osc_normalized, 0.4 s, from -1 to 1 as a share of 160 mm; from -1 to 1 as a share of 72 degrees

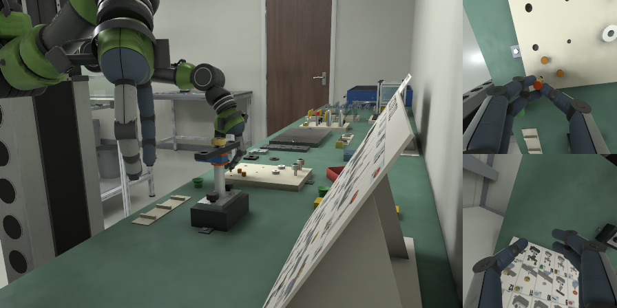R 442 -348 212, 0 0 -100, -50 87 0, 38, tips 0 -28 145, 12 27 147, -12 27 147. L 311 222 56, -5 6 -100, 96 -27 -7, 0, tips 0 8 145, 12 -14 148, -12 -3 144. Base. Camera 711 -693 313, -39 89 -23, 92 39 -3

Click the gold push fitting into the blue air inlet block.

[0.000, 0.000, 0.000, 0.000, 0.000, 0.000, 0.40, 0.000, 0.000, 0.000, 0.000, 0.000, 0.000, 0.000, 0.000, 0.000, 0.047, -0.341, 0.230, 0.009, 0.013, -0.123, 1.00, 0.000, 0.000, 0.000, 0.000, 0.000, 0.000, 0.000, 0.000, 0.000, 0.000, 0.000, 0.000]
